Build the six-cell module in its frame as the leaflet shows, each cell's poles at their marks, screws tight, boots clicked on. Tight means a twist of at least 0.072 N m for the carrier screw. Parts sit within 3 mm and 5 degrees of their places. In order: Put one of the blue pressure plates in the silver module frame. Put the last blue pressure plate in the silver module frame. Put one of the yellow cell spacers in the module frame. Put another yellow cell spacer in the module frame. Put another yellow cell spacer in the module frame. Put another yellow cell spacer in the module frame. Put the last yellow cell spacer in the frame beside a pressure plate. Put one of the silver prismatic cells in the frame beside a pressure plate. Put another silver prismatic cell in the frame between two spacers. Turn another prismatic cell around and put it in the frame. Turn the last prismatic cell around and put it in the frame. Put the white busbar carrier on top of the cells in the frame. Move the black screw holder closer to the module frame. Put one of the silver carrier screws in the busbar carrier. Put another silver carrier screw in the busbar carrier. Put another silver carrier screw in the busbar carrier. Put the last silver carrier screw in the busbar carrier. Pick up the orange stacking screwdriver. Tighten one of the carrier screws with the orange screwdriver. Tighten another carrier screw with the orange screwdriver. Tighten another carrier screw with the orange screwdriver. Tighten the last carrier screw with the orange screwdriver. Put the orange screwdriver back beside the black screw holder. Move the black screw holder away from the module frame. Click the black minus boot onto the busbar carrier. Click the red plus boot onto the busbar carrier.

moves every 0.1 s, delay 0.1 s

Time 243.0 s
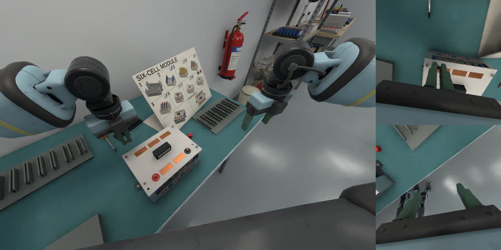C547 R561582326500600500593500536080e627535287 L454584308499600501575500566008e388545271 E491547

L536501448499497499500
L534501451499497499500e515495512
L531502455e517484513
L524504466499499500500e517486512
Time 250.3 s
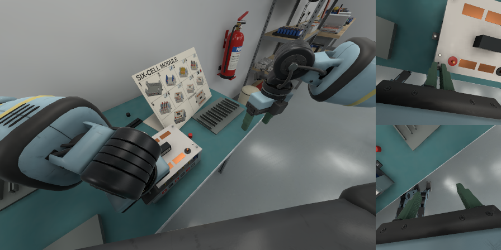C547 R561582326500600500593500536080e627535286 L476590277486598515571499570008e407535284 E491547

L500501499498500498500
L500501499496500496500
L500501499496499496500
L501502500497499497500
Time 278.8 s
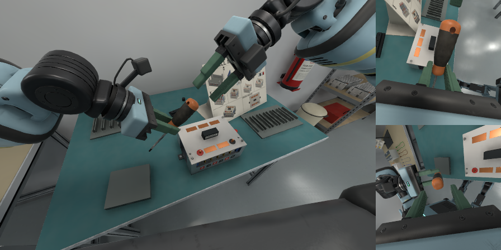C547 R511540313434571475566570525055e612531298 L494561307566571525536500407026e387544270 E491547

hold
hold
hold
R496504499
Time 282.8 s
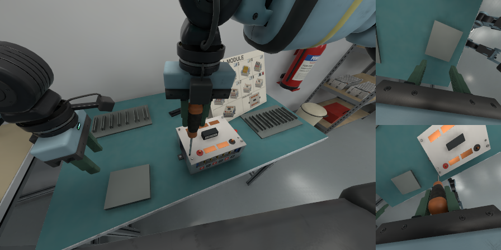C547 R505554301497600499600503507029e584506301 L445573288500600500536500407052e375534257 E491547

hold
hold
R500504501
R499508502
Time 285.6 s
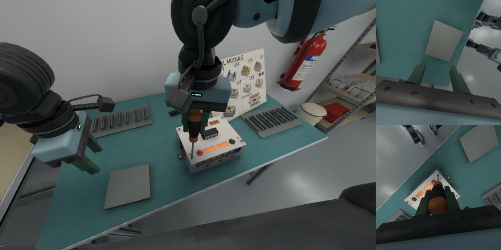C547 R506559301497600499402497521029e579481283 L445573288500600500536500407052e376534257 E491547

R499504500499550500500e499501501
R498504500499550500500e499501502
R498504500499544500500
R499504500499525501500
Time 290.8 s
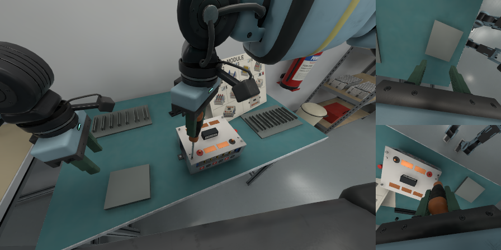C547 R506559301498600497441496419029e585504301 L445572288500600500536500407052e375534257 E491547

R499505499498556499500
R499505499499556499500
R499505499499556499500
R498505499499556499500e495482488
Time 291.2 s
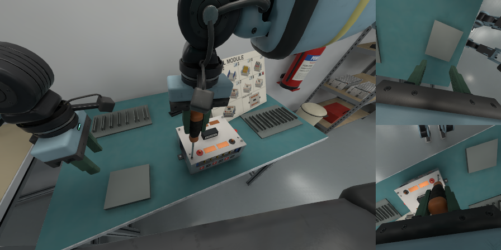C547 R506559301496600497400496491029e585497296 L445572288500600500536500407052e375534257 E491547

R498505499499557499500e493480487
R498505500499557499500e493482487
R499504500498555499500e492482486
R499500500499537500500e494486488
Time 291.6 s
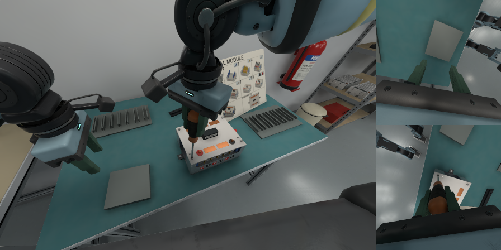C546 R506560301496600499428498570029e582489290 L445573288500600500536500407052e375534258 E491547

R499495500499513500500e497490491
R500494500500483501500e502501500
R501497499500458501500e507513511
R502500499500446501500
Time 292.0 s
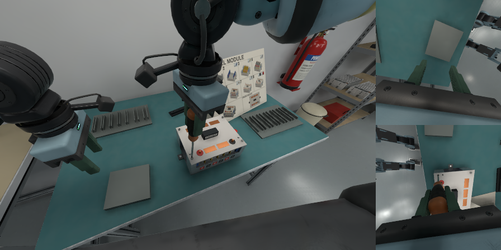C547 R505558301496600499444498583029e582485287 L445572288500600500536500407052e376534257 E491547

R501500500501444501500
R501500500501443501500
R501500500501444501500e502517512
R501500500500444501500
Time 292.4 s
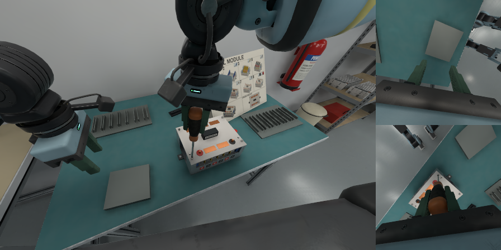C547 R506558300496600497401497513029e584494294 L445572288500600500536500407052e376534257 E491547

R501500501500444501500
R501500501501443501500e500516510
R501500501501443501500
R501500500500443501500
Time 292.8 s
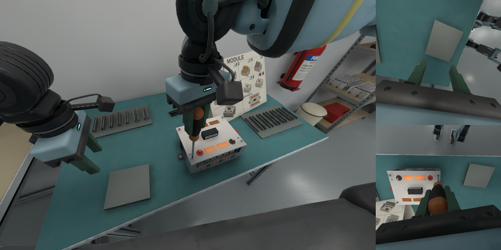C547 R506558301498600496425496434029e585502299 L445572288500600500536500407052e375534257 E491547

R500500501500443501500e497514508
R500500502501444501500
R500500501501444501500
R500501501500443501500e496514507
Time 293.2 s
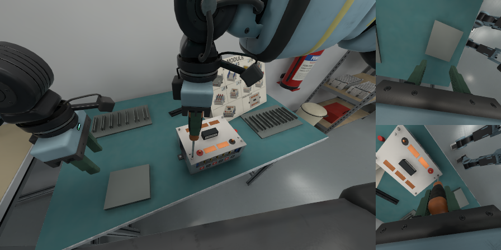C547 R507558301500600497502497400029e584508303 L445572288500600500536500407052e376534257 E491547

R499501501500443501500
R499500501501443501500
R499500501501444501500e495512505
R499500500500443500500
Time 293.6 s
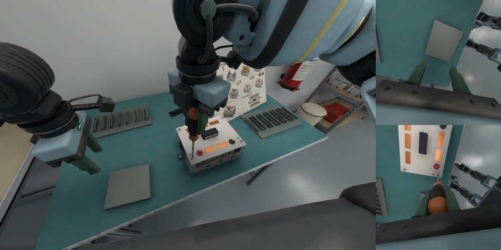C547 R506558302500600499578499437029e582515306 L445573288500600500536500407052e375534257 E491547

R499500500500444500500
R499500500500443501500e499512504
R499500500501445501500
R499500499501463501500
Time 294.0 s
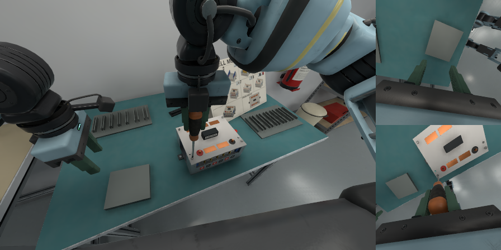C547 R506558302500600500598500518029e581521308 L445573288500600500536500407052e376534257 E491547

R499500499500485500500
hold
hold
R500505501e502498499
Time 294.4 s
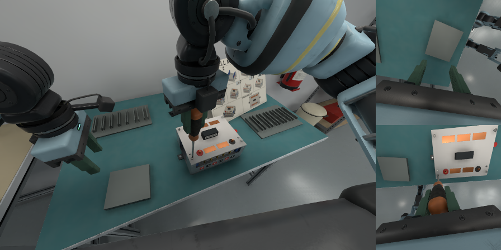C547 R506558302499600501587500550029e580523309 L445573288500600500536500407052e376534257 E491547

R500510501500504500500e503492497
R500507501500524500500e506486495 L500500500
R501505501500546499500e503485495 Le499498499
R502505501500556498500e500488496
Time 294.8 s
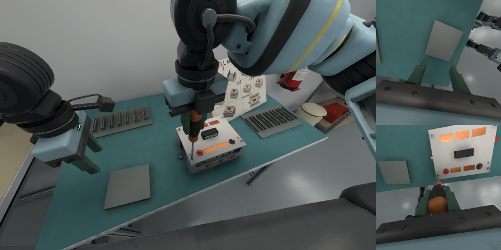C546 R505559302499600500593501536029e581519307 L445572288500600500536500407052e375534257 E491547

R502505501500558498500e501489496
R502505500500557498500e503488495
R502505500500558498500e502488495
R502505500500558498500e501486494
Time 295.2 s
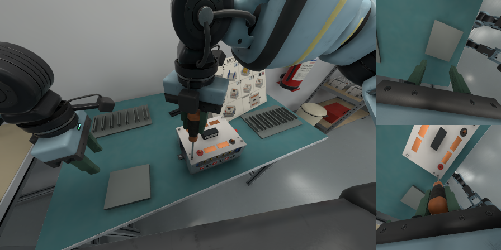C547 R506559302500600499589499454029e582513305 L445572288500600500536500407052e375533257 E491547

R502505499500557498500
R501505499500554498500
R501505499499552498500
R501505499499553498500
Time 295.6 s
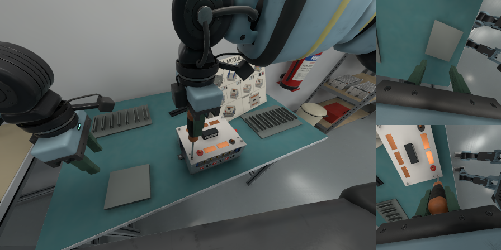C547 R506560302500600497524497403029e583507303 L445572288500600500536500407052e375533257 E491547

R501505498499556498500
R500505498499556498500
R500505498499557498500
R500505498499558498500
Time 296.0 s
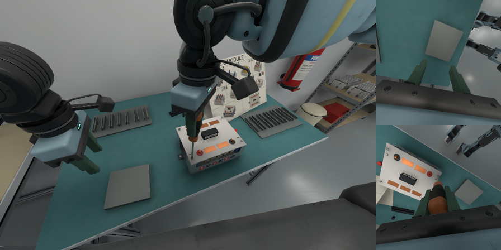C547 R506560301499600496446496416029e584503300 L445572288500600500536500407052e375533257 E491547

R499505499499558499500e499484490
R499505499499557499500e497482488
R499505499499557499500e496482488
R498505499499558499500e495483488
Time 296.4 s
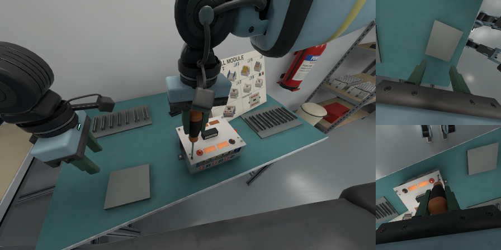C547 R506560301497600497401497487029e584495295 L445572288500600500536500407052e375533257 E491547

R498505500499558499500e493482487
R498505500499558499500e492482486
R499504500499557499500e491481485
R499501500499540500500e495488489
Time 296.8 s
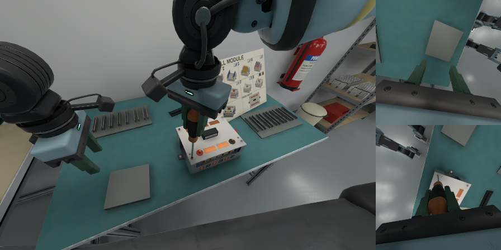C547 R505560301496600498426499568029e581487289 L445572288500600500536500407052e375533257 E491547

R499496500e501498498
R500494499500486501500e507512510
R501496499500460501500
R502500500500448501500
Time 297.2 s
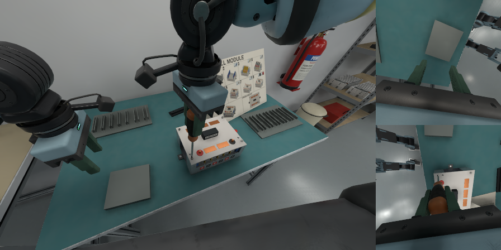C547 R505558301496600499445499583029e582486288 L445572288500600500536500407052e376533257 E491547

R501500500500444501500
R501500500500443501500
R501500500500444501500e501517512
R501500500501444501500
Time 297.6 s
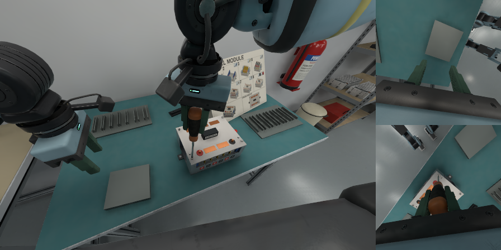C547 R506558301497600496401497516029e584496295 L445572288500600500536500407052e375533257 E491547

R501500500501443501500
R501500501500443501500e499515509
R501500501500444501500
R501500501500444501500
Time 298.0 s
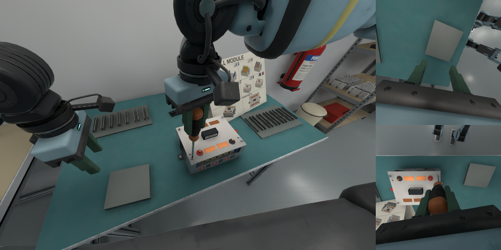C547 R506558301499600496424496435029e584503300 L445572288500600500536500407052e375533257 E491547

R500500501500444501500
R500500501500443501500e496513507
R500501501500443501500
R500500501500443501500
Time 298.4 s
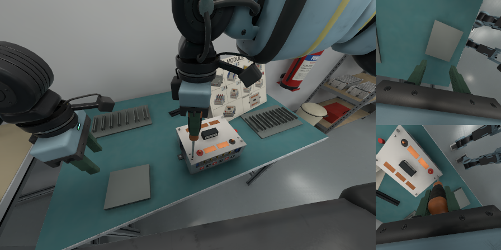C547 R506558301501600497500497400029e583509303 L445572288500600500536500407052e375533257 E491547

R499500501500443501500e496513506
R499500501500443501500
R499500501500444501500
R499501500500443501500e498511504
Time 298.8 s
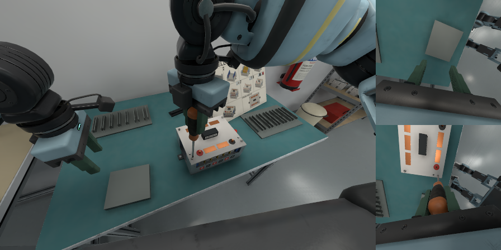C547 R506558302501600499576498435029e581516306 L445573288500600500536500407052e375533257 E491547

R499500500500443501500
R499500500500444501500
R498500500500444501500
R499500500500460501500e498507502
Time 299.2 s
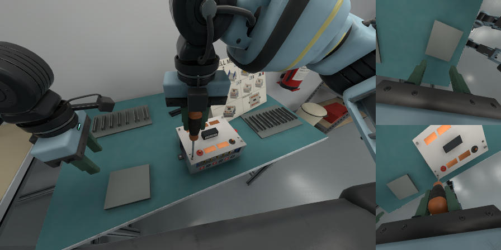C547 R506558302500600500599500516029e580521308 L445572288500600500536500407052e375533257 E491547

R500500500500484500500
hold
hold
R500505500500500500500
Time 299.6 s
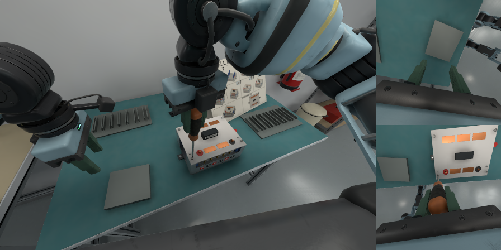C547 R505558302499600500587500550029e580523309 L445573288500600500536500407052e375533257 E491547

R499509500500504500500e503495499
R500507500500524500500e504485495
R501505500500545499500e505485495
R501505501500555499500e502486495
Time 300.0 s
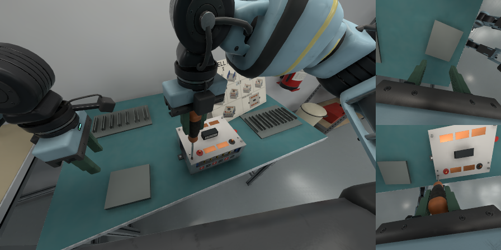C547 R505560302499600500593501536029e581521308 L445573288500600500536500407052e375534257 E491547

R501505501500558499500
R502505500500558499500
R501505500500557499500
R501505500500557499500e501488495
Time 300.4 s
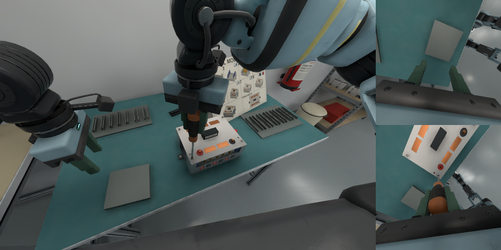C547 R506559302500600499589499454029e582514306 L445572288500600500536500407052e375533257 E491547

R501505499500557499500e501486494
R501505499500555499500e502487494
R501505499500552499500e500492496
R500505500499553499500e501495497
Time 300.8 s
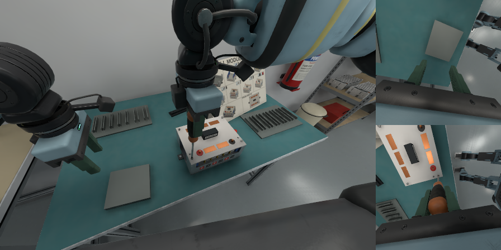C547 R506560302500600498525498403029e583509303 L445573288500600500536500407052e375533257 E491547

R500505499499555499500e501491495
R500505499500557499500
R499505499500558499500
R499505499499558499500
